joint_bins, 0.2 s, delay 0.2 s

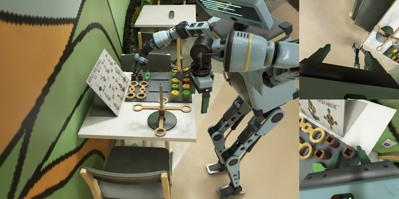R joints 81 64 -87 46 -32 41 -81, 566 -598 771, 59 31 -74, 46 -89 -1, 48. L joints 4 132 33 102 129 -88 31, 435 350 1176, 0 0 -100, 0 -100 0, 110. Torso joints 432. Base. Camera 726 1023 1749, -12 -78 -61, -98 20 -5

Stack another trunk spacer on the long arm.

127 127 129 126 129 129 127 0 128 128 128 128 128 128 128 255 128 128 128 128
